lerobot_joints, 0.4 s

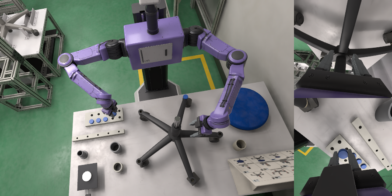R joints 111 88 59 131 -66 -99 15, 373 -332 116, 1 0 -100, 85 -53 1, 31. L joints 99 38 77 74 -29 -87 -43, 588 130 198, -8 -48 -87, 99 -16 0, 58. Torso joints 656. Base. Camera 862 -68 1211, -45 -3 -89, 13 99 -9
{"right_j1.pos": 111.3, "right_j2.pos": 88.2, "right_j3.pos": 59.5, "right_j4.pos": 130.8, "right_j5.pos": -65.9, "right_j6.pos": -98.7, "right_j7.pos": 14.9, "right_grip.pos": 33, "left_j1.pos": 99.0, "left_j2.pos": 37.5, "left_j3.pos": 77.4, "left_j4.pos": 74.0, "left_j5.pos": -28.6, "left_j6.pos": -87.2, "left_j7.pos": -43.2, "left_grip.pos": 62, "t1.pos": 655.9, "forward.pos": 0.0, "left.pos": 0.0, "turn_left.pos": 0.0}

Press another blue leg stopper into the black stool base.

{"right_j1.pos": 111.1, "right_j2.pos": 70.0, "right_j3.pos": 65.9, "right_j4.pos": 132.1, "right_j5.pos": -57.6, "right_j6.pos": -99.1, "right_j7.pos": 36.4, "right_grip.pos": 23, "left_j1.pos": 99.0, "left_j2.pos": 37.5, "left_j3.pos": 77.4, "left_j4.pos": 74.1, "left_j5.pos": -28.6, "left_j6.pos": -87.2, "left_j7.pos": -43.1, "left_grip.pos": 62, "t1.pos": 655.7, "forward.pos": 0.0, "left.pos": 0.1, "turn_left.pos": 0.0}
